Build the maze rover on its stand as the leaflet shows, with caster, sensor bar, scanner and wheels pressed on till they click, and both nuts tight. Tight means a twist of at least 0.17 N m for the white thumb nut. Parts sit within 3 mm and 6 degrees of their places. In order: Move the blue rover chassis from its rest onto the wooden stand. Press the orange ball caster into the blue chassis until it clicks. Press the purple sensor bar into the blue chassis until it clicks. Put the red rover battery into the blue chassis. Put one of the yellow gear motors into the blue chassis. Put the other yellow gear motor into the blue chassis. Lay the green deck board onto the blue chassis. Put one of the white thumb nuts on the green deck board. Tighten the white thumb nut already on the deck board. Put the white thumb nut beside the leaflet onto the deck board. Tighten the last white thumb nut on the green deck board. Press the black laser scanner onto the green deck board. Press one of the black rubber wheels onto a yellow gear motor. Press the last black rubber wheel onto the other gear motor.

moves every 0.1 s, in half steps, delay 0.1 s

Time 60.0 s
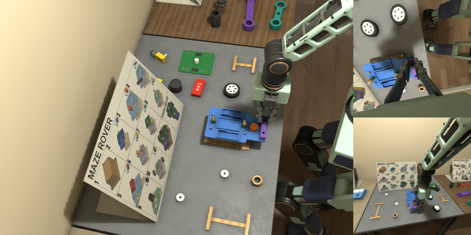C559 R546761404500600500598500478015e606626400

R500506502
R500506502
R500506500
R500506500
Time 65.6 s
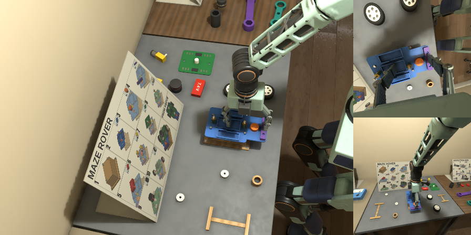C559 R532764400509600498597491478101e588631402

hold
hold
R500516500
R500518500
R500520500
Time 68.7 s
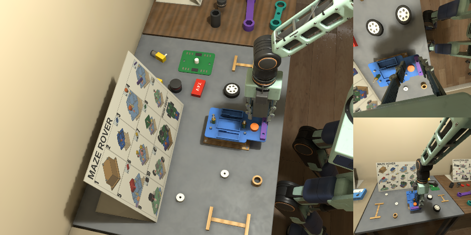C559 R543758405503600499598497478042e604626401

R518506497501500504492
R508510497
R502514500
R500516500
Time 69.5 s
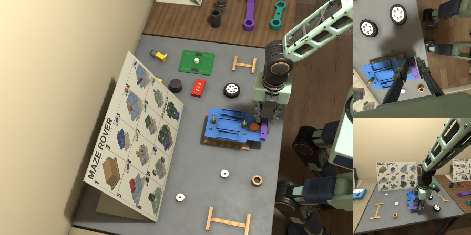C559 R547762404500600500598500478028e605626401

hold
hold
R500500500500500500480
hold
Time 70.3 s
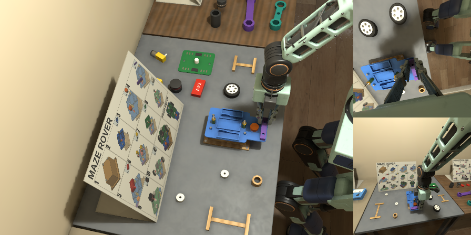C559 R546763404500600500598500478015e605626401

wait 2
R500498500
R500496500
R500496502
R500496502
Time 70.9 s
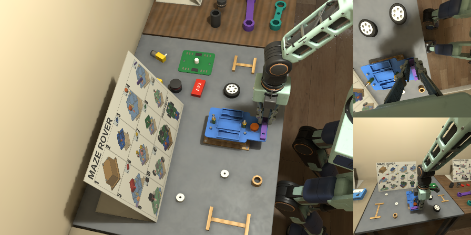C559 R546762404500600500598500478015e605626401

hold
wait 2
R500500500
R500502500
hold
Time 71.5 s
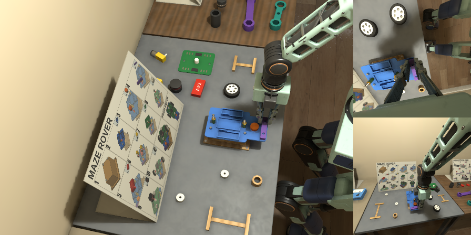C559 R546762404500600500598500478015e605626401

R500502500500500500514
R500502500500500500513
hold
hold
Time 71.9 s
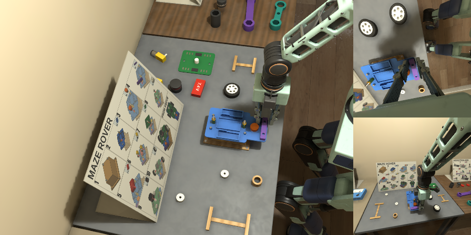C559 R546763404500600500598500478028e604626401

hold
hold
R500486500
R500474500
R497470505
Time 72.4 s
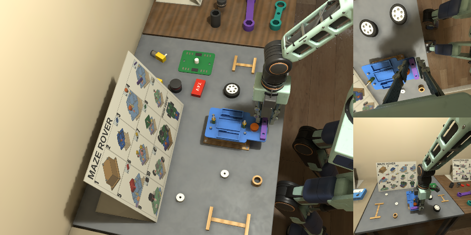C559 R546760404500600500598500478028e607626400

R492476513
R481480531
R470484545500502500505
R456490555
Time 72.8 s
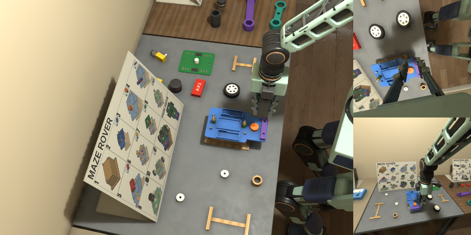C559 R544755409500600500598500478028e608625401

R444496559502502500504
R436504558502504500500
R428508560500506500504
R426512560500506502500
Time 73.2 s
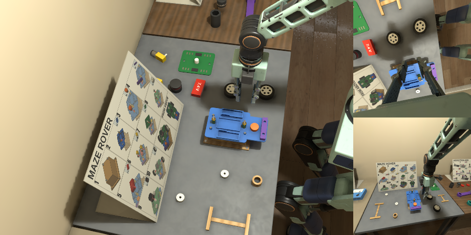C559 R529755423501600499597499475038e594629406

R424514560502506502504
R426514556502506502500
R428514556500504502503
R431514551500504502500
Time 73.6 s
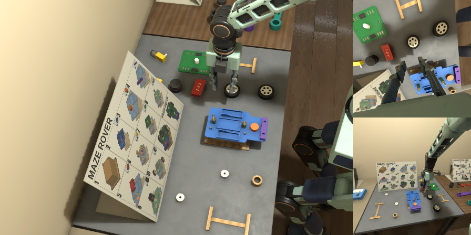C559 R512758436501600499596499471045e579636412

R436514546500504502500
R447526536500504502500
R460538526
R465542524502500502500
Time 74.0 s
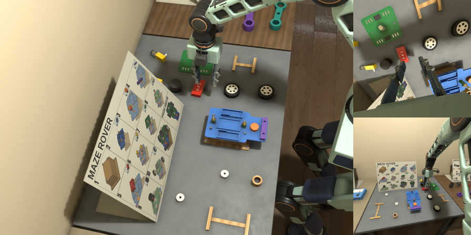C559 R500764445501600499595499468045e568645418

R471538521
R478528515
R483516509
R492506503
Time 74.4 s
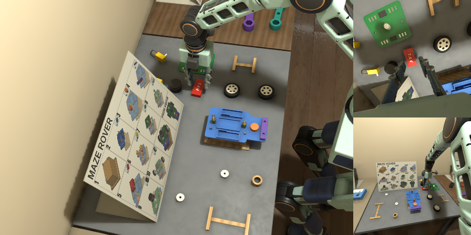C559 R495770448501600500595499469045e563650420

R498502500
hold
hold
R500510498
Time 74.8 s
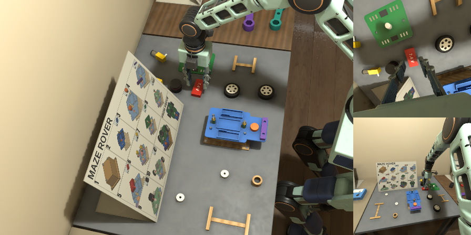C559 R495771448500600500595500469045e562650420

R500520498
R500524498
R500522498
R502518498
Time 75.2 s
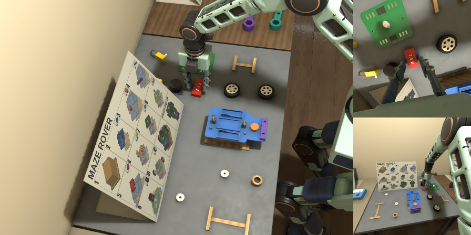C559 R495775448500600500595500469045e560652420

R500516498
hold
hold
R500500500500500500479
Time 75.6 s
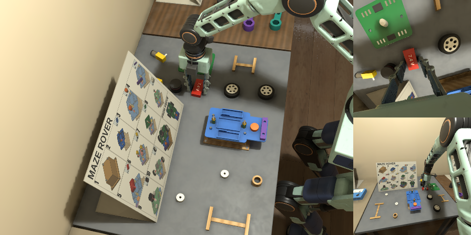C559 R495777447500600500595500469045e559653420

hold
hold
hold
hold
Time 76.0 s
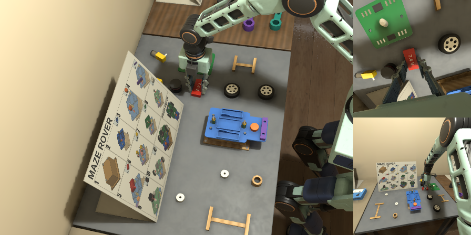C559 R495777447500600500595500469033e559653420

hold
hold
hold
R500480500
R500462500
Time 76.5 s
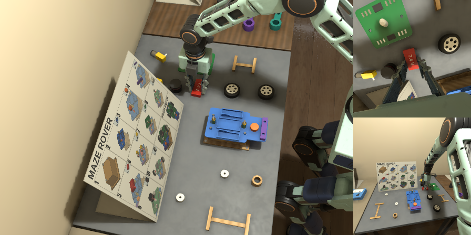C559 R495776447500600500595500469033e560653420

R502456500500496500500
R506462497500492500500
R513466494500484500500
R523466490500476500500
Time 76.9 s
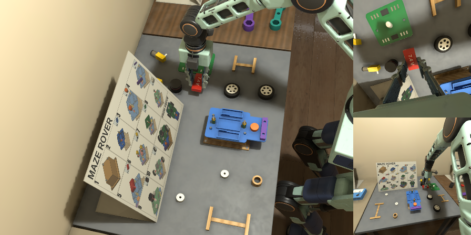C559 R495768447500600500596500473033e563649419

R528462488500470500500
R528458486500466498500
R528458484500466498500
R526462482500466498500
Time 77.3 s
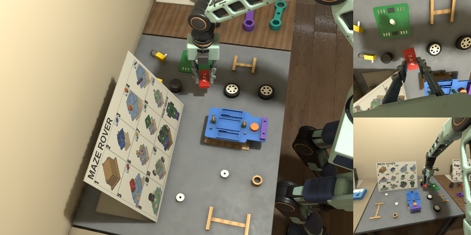C559 R502758443500600500600500500033e573641417

R523474478500466498500
R518486473500466500500
R518494469500466500500
R517494467498466498500
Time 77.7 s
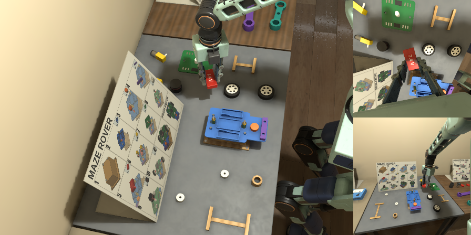C559 R507755438500600501596500526033e578637415

R518494469498466498500
R519494469500466500500
R519492469500466500500
R518492469500466500500
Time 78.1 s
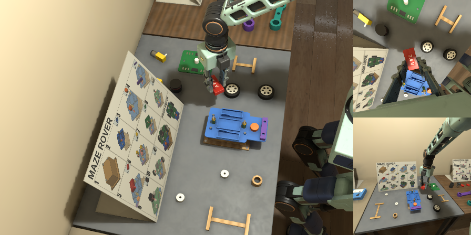C559 R511753431500600500586500551033e583634414

R520492471500466498500
R521492468500466498500
R521492466500466500500
R517492467498466500500
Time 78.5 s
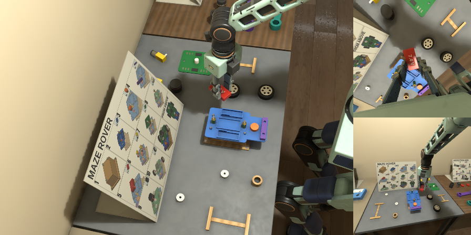C559 R516752424500600500570500571033e588632411

R518492469498466498500
R518492469500466498500
R518492471500468500500
R516492471500470500500
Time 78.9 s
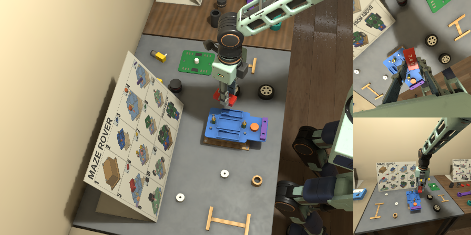C559 R520750417500600500549500587033e592630409

R512498470500474500500
R507504467500478500500
R502506463498480500500
R500508460498482500500
